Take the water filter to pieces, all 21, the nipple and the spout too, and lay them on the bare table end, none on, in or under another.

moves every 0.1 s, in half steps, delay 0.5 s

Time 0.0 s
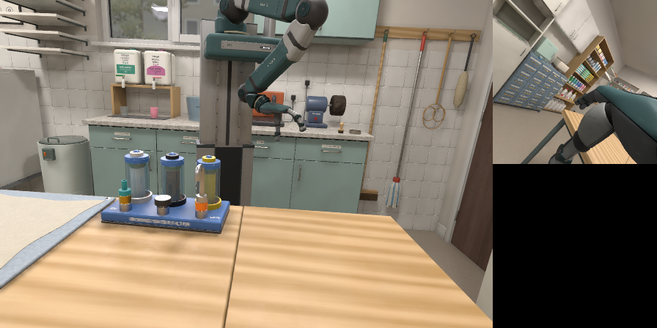C515 R539543515537588471564453439096t515488623i521606624m504606625e546447504

hold
B505500498
B517500492
B532500484
B545499478
B552499474
B554499474
B549499476
B540499480
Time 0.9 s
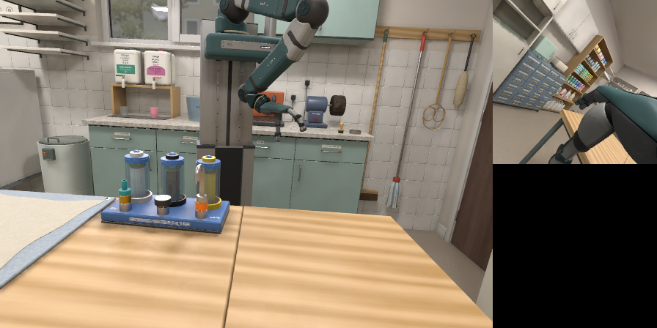C515 R539543508536588470562453437096t515488623i521606624m504606625e546447495

B526499487
hold
hold
hold
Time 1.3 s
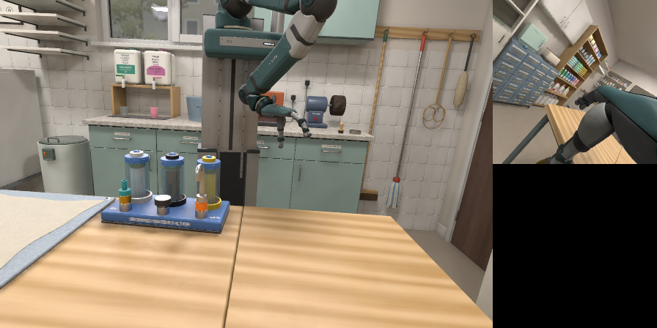C515 R538543480534588468557454432096t515488623i521606624m504606625e544447468

hold
hold
hold
hold
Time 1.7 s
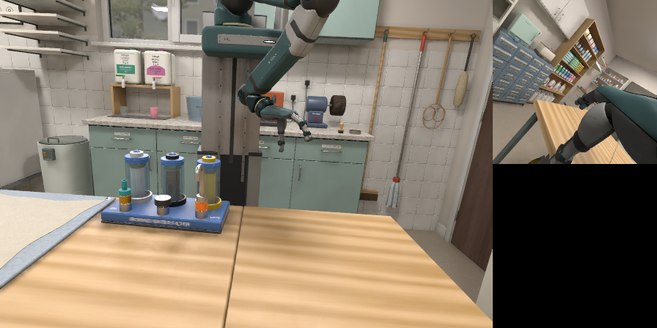C515 R537543473533588467556453431096t515488623i521606624m504606625e543447460

hold
hold
hold
Rm500498500
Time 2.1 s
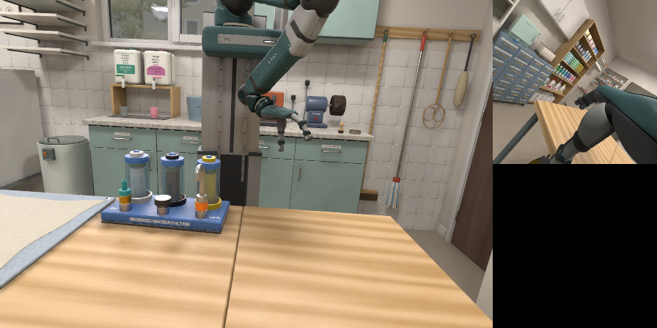C515 R537543472533588467556453431096t515488623i521606624m504606625e543447460

Ri498500500m500481499
Ri496500500m500456485
Ri495500500m501445462
Rm502460457
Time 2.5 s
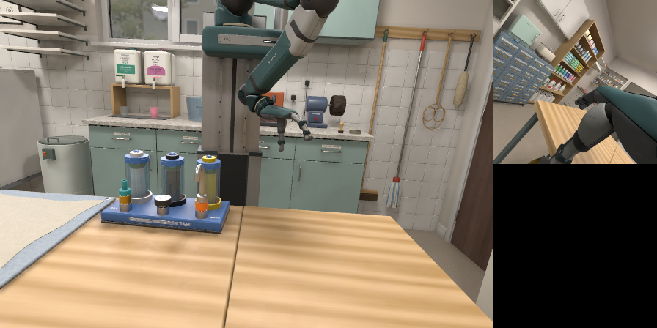C515 R537543473533588467556453431096t515488623i521606624m504606625e543447460

Ri498500500m502483470
Rm501496488
Rm500499494
Rt500501500i500499500m500500495
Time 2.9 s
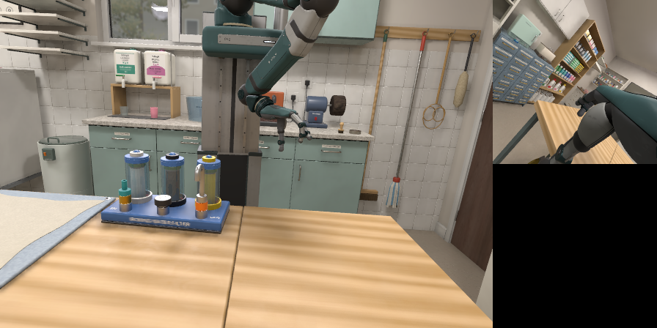C515 R537543473533588467556453431080t515488623i517606624m504560608e543447460

R490498491501506502500t500512501i500489501
R477494479503514503500t500514501i500487501
R459492460509522507500t500514501i500485501
R444492440512532510500t500513500i500486500
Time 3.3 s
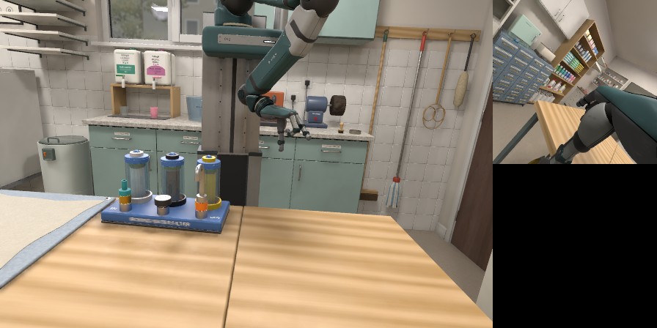C515 R537543473533588467556453431072t515488623i516605624m506543578e543447460

R434490426517536513500t500513500i500487500
R430488421519536512500t500512500i500490500
R427484425521536511500t500505500i500496500m500500499
R424482426521534511500t500503500i500497500m500500499
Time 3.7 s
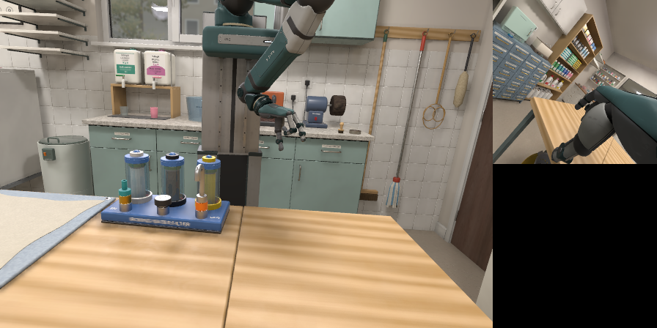C515 R532542468527590467550457425051t515502624i516591625m506544574e537443455

R421476429521532509500t500502500m500500501
R417472432522532507500i500496500m500500501
R415466438521530505500t500508499i500490499m500500498
R415462442518528504500t500504500i500496500m500500499
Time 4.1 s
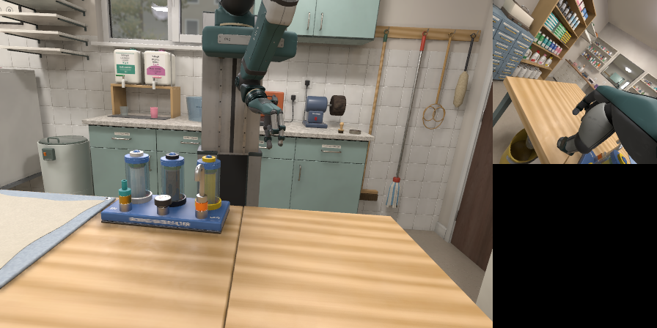C515 R517540452511596475530473409030t515515624i516577625m506544574e516424444

R416458446514524503500t500499500i500503500
R419456447511522502500m500500501
R431462457509518501500i499504500m500500501
R448472470507512502500t500499500
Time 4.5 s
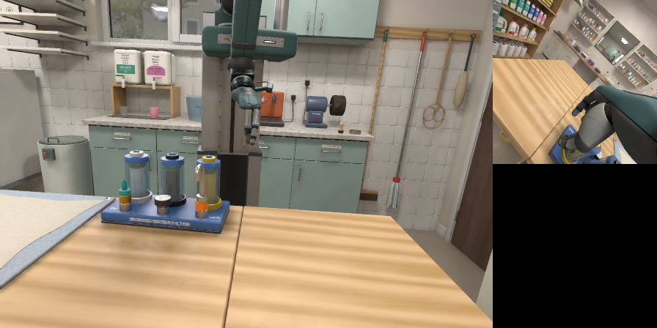C515 R500534438503599489508489401025t515518624i516572625m506544574e495401445

R468484484503506501500
R485494493
hold
R497500499500500500500
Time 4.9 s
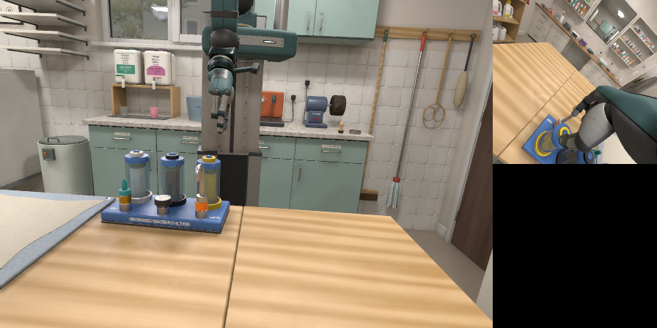C515 R484525427501600498491498400026t515518624i515575625m506543574e482385453

hold
hold
R501504502
R501518502
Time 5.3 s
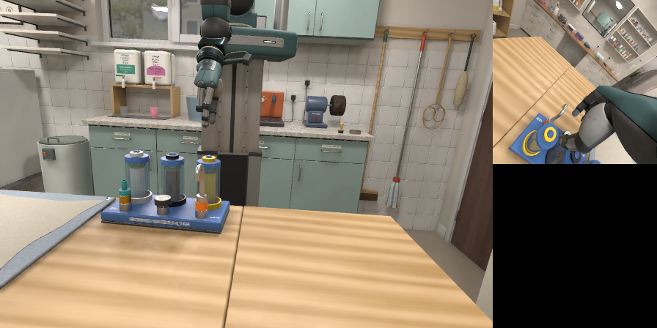C515 R480523425500600500489500401027t515518624i515576625m506543574e479383455

R500534500
R500548500
R502558499
R503560501
R501556502500500500500
R500544500
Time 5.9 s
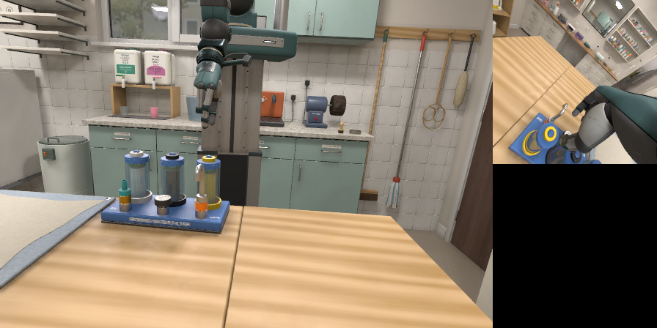C515 R480526425500600499489499401027t515518624i515576625m506543574e479387452

R500530500
R501514502
R500504500
hold
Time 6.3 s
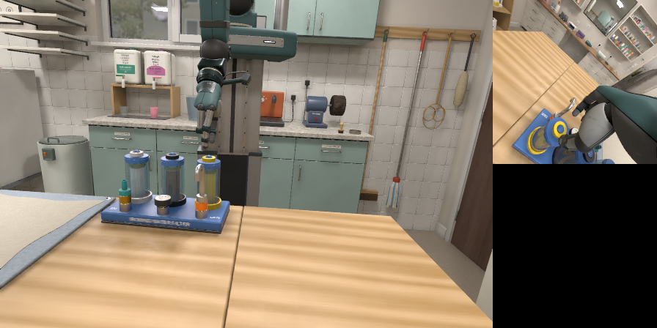C515 R480539425500600500489500401027t515518624i515576625m506543574e478400445

hold
Rt500506500i500494500
Rt500512500i500488500
Rt500512500i500488500
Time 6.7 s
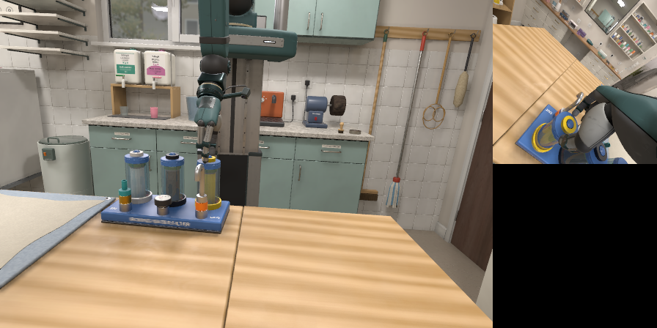C515 R480544425500600500489500401027t515518624i515576625m506543574e478404444

Rt500501500i500498500
Rt500504498i501495498m500500499
Rt501508497i502491497m500500497
Rt501510498
Rt501510498i501491498m500500497
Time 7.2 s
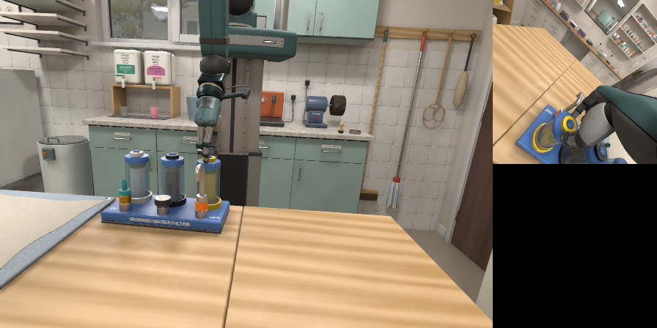C515 R480544425500600500489500401016t515525625i515568626m506543574e478404444

Rm500500497
Rm500500497
Rm500500497
R500496500
